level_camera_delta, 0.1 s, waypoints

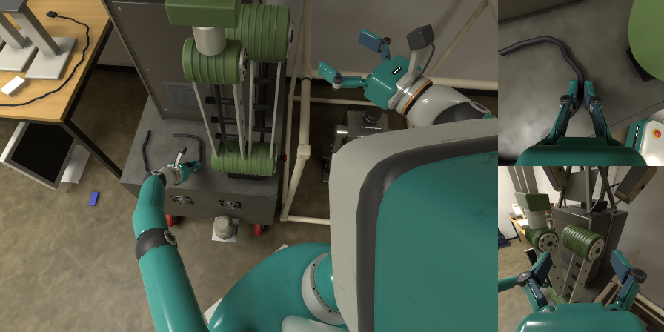R 158 376 416, -64 7 77, 76 -7 64, 96. L -234 982 488, 36 71 61, 86 0 -51, 11. Camera 1573, -2 90 44, 100 2 0

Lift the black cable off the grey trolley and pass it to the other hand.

R500499499 L500473499500499499489
